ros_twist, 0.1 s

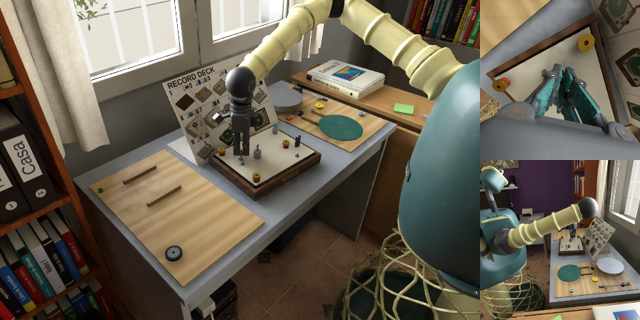R 676 -64 91, 0 0 -100, 27 -96 0, 7. Base. Camera 383 780 734, 26 -75 -61, -95 -33 -1

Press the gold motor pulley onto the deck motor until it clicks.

twist: {linear: {x: 0.000, y: 0.000, z: 0.000}, angular: {x: 0.00, y: 0.00, z: 0.00}}
gripper: {position: 0.000}
cmd_vel: {linear: {x: 0.000, y: 0.000}, angular: {z: 0.00}}
